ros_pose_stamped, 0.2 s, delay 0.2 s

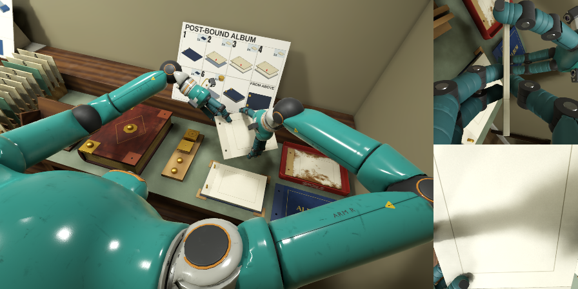R 516 -223 157, 45 38 -81, -66 -47 -58, 126, tips 0 -79 143, 12 79 143, -12 79 143. L 516 -147 192, -14 -88 -46, -45 -35 82, 0, tips 0 8 145, 12 -8 146, -12 -8 146. Base. Camera -59 -245 676, 68 14 -72, 28 -96 7
right_pose: {position: {x: 0.5165, y: -0.2227, z: 0.1567}, orientation: {x: -0.849, y: 0.430, z: -0.121, w: 0.283}}
right_gripper: {position: 0.1261}
right_thumb: {thumb_x: 0.0000, thumb_y: -0.0788, thumb_z: 0.1429}
right_index: {index_x: 0.0115, index_y: 0.0789, index_z: 0.1432}
right_middle: {middle_x: -0.0115, middle_y: 0.0789, middle_z: 0.1434}
left_pose: {position: {x: 0.5157, y: -0.1469, z: 0.1925}, orientation: {x: 0.820, y: -0.237, z: 0.062, w: 0.517}}
left_gripper: {position: 0.0000}
left_thumb: {thumb_x: 0.0000, thumb_y: 0.0083, thumb_z: 0.1447}
left_index: {index_x: 0.0115, index_y: -0.0082, index_z: 0.1462}
left_middle: {middle_x: -0.0115, middle_y: -0.0077, middle_z: 0.1460}
base: {forward: 0.0000, left: 0.0000, turn_left: 0.000}

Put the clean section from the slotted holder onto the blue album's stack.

right_pose: {position: {x: 0.5165, y: -0.2227, z: 0.1566}, orientation: {x: -0.849, y: 0.430, z: -0.121, w: 0.282}}
right_thumb: {thumb_x: 0.0000, thumb_y: -0.0591, thumb_z: 0.1496}
right_index: {index_x: 0.0115, index_y: 0.0650, index_z: 0.1480}
right_middle: {middle_x: -0.0115, middle_y: 0.0630, middle_z: 0.1492}
left_pose: {position: {x: 0.5156, y: -0.1469, z: 0.1929}, orientation: {x: 0.819, y: -0.238, z: 0.062, w: 0.518}}
left_gripper: {position: 0.0091}
left_thumb: {thumb_x: 0.0000, thumb_y: 0.0143, thumb_z: 0.1451}
left_index: {index_x: 0.0115, index_y: -0.0141, index_z: 0.1466}
left_middle: {middle_x: -0.0115, middle_y: -0.0133, middle_z: 0.1463}
base: {forward: -0.0001, left: 0.0000, turn_left: 0.000}
